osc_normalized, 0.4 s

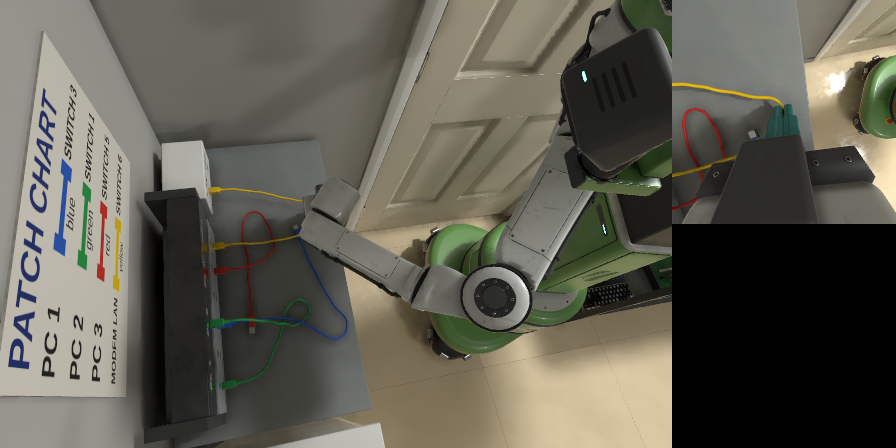R 732 22 43, 9 -37 -93, -97 -23 0, 3. Base. Camera 779 457 919, -9 -41 -91, -99 -4 12

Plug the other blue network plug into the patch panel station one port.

[0.087, -0.264, -0.008, 0.002, 0.002, -0.168, 0.99, 0.000, 0.000, 0.000]
